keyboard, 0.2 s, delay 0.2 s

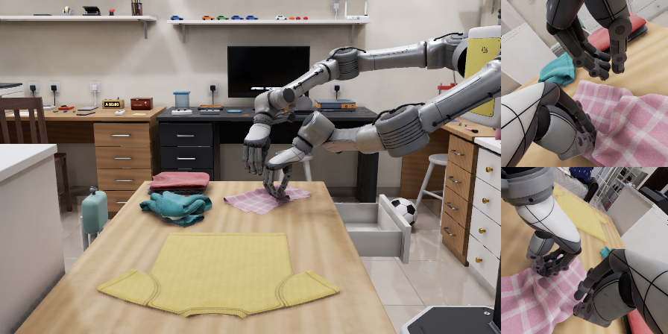R 27 380 1532, -2 100 -4, -41 -4 -91, 4, tips 17 41 135, 25 61 136, 6 61 135, -11 61 131. L 84 432 1451, -3 100 -1, 98 3 22, 0, tips 18 -46 132, 25 -60 135, 6 -59 134, -11 -56 131. Base. Camera 1222, 0 24 97, 100 0 0

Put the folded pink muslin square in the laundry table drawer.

R> d6 r1 w3 q2 z7 thumb 0 -1 0 index 0 2 0 middle 0 2 0 ring 0 2 0 L> z9 thumb -2 13 3 index 1 -9 2 middle 0 -6 1 ring 0 -7 0
